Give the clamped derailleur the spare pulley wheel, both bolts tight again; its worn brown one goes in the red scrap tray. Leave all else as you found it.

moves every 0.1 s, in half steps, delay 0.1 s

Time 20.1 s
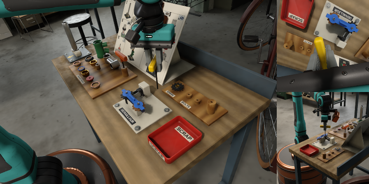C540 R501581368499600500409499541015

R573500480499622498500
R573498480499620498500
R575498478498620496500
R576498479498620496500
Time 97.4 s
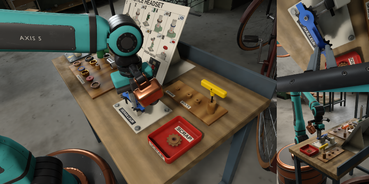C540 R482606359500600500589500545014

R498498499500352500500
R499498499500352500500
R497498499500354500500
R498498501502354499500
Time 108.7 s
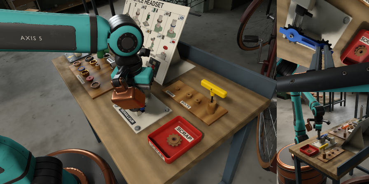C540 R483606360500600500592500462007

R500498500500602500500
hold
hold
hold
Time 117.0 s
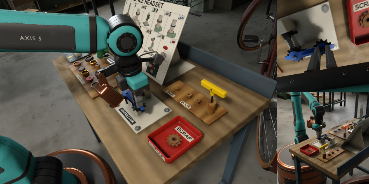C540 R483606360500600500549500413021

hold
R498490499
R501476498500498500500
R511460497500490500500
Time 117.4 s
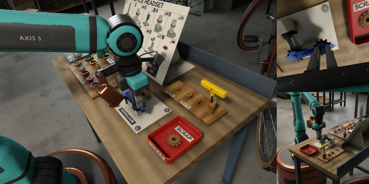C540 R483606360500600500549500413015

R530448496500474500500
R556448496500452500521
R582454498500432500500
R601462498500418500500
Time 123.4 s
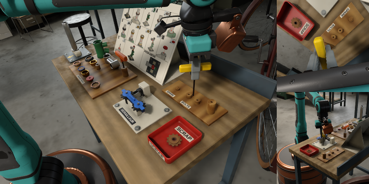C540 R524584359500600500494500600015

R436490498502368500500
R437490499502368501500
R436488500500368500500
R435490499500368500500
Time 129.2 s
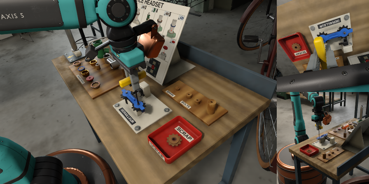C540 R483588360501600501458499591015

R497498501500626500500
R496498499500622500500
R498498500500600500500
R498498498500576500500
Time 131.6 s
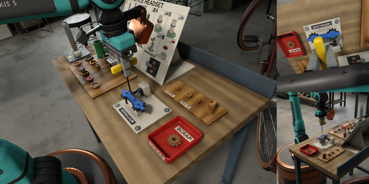C540 R477580368501600500437501578015

R475492537501372501500
R478496532500388500500
R483504525502408499500
R488514516502438499500
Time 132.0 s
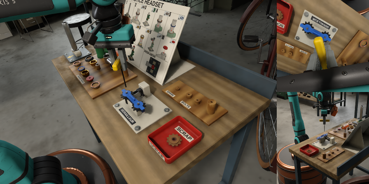C540 R473580374500600501402500519015

R493518507502466500500
R496514502
R498508500500494500500
hold
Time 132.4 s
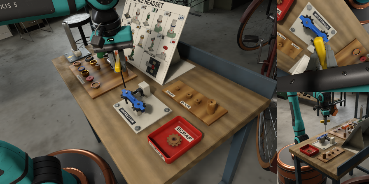C540 R472583376500600502400500499015

hold
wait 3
R498504500
R498510500
R498516500
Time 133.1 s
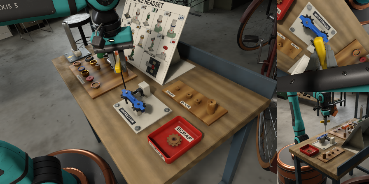C540 R472583376500600502400500498015

R498516500
R498514500
R498510500
R498510500
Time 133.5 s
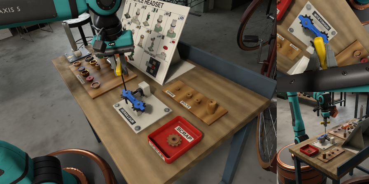C540 R472586376500600502400500498015

R498510500
R498508500
hold
hold
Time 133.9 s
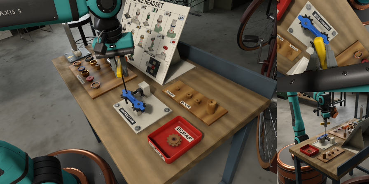C540 R472587376501600501400501498015

hold
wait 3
R498504500500524500500
R498504500500550500500
R498504500500580500500
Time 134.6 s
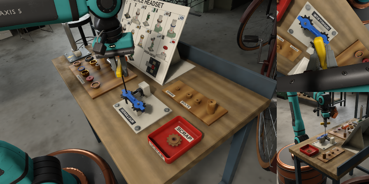C540 R472587376500600501400500504015

R498504500502602500500
R498504500502616500500
R498504501500624500500
R498504501500626500500
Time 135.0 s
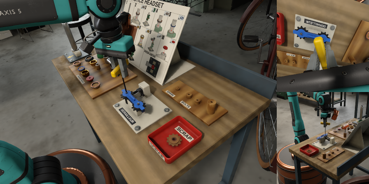C540 R472587376501600501417500556015

R498504501500626500500
R499504502501626498500
R497504501501626498500
R498504499501626498500
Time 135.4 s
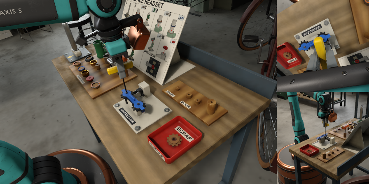C540 R472587376501600500472500596015

R498504500500624500500
R498504500500624500500
R498504500500626500500
R497502499500626500500
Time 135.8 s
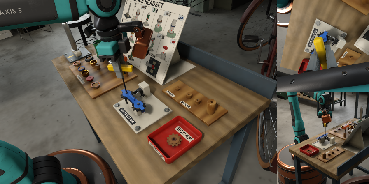C540 R472587376501600500540500592015

R497502499500626500500
R497502500498626501500
R498500499499626502500
R498500499499624502500
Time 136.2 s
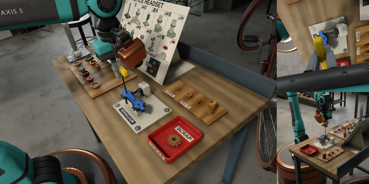C540 R472588376501600499590500544015

R498500499499624502500
R498500500500624502500
R498500500500626502500
R498500498500624502500
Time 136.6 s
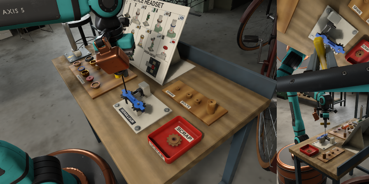C540 R472588376500600499597500477015

R497500499501616502500
R497500499500584500500
hold
R497500500500522500500
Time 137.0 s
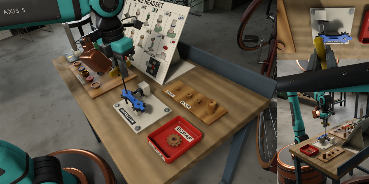C540 R472588376499600499570500428015

R499498499500496500500
hold
hold
hold
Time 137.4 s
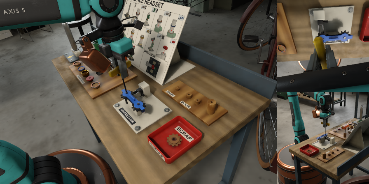C540 R472588376499600499569500427015

hold
R497498500500492500500
R497494500500486500500
R497482500
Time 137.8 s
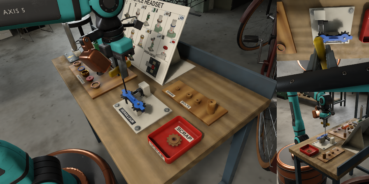C540 R472588376499600499571500429015

R503470497500490500500
R519460494500484500500
R543462488500474500500
R569472482500460500500
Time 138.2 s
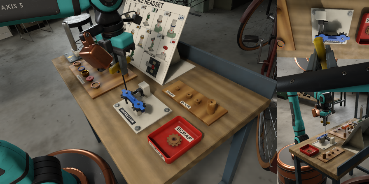C540 R474583375499600499576500435015

R592486477500448500500
R606494473499438498500
R615496470499434498500
R617496467499432498500
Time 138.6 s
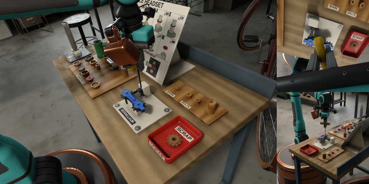C540 R489581372499600499592501460015

R618498466499432498500
R619500465499432498500
R618502465500432498500
R618502465500432498500
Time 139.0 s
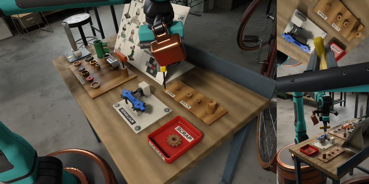C540 R508581367499600499600501497015

R615500464500432498500
R615500467498434498500
R610504472498438498500
R593514477499448497500
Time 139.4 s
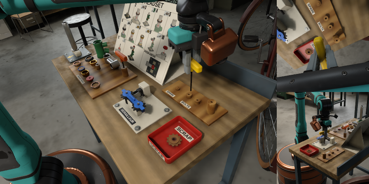C540 R527582361500600499594500534015

R573526480499458497500
R546530485501474498500
R526528492500486500500
R510518495500494500500
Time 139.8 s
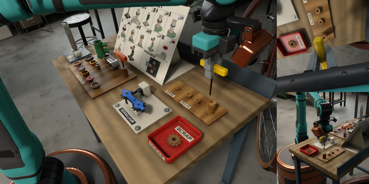C540 R539586358501600499584500554015

R503508499
hold
hold
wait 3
R498502499
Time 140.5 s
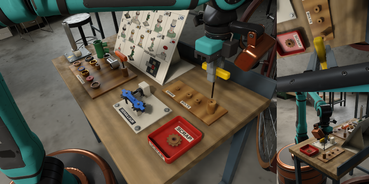C540 R540588358501600499583500555015

R500508500
R501512498
R501514498
R501512498
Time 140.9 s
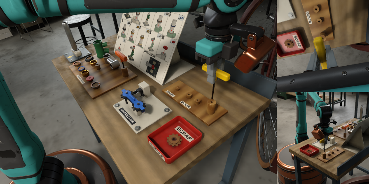C540 R540589358501600499583500555015

R500510500
R500510500
R497512501
hold
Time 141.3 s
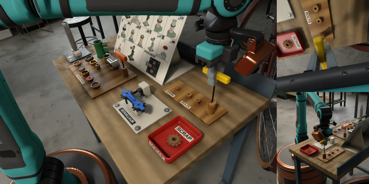C540 R540592358501600499583500555015

hold
hold
R500498500
hold
hold
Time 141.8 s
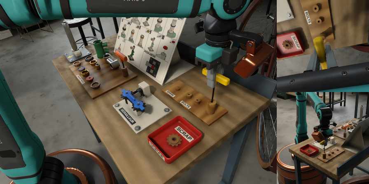C540 R540593358501600499583500555015

R500500500
R498506499
R498510499
R500512500
